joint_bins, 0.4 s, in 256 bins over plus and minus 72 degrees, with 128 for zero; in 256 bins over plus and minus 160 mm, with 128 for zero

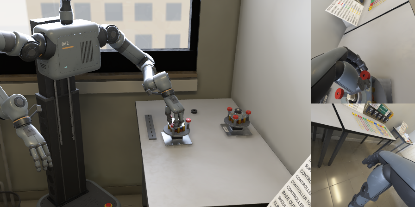R joints -13 117 -36 124 5 -14 104, 443 -405 158, 0 0 -100, 100 0 0, 96, tips 17 -13 122, 29 106 123, 6 107 125, -18 107 121. L joints 8 51 -31 117 23 -64 43, 538 244 115, -1 2 -100, -100 8 1, 20, tips 17 -29 123, 25 -66 125, 6 -64 124, -13 -40 61. Torso joints 740. Base. Camera 1541 -894 883, -64 65 -40, 71 71 1

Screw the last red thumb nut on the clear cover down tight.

128 128 128 128 128 128 128 255 128 128 128 128 128 128 128 128 128 128 128 128 147 150 121 116 212 149 28 15 128 128 128 128 128 128 128 128 128 128 127 126 128 128 128 128
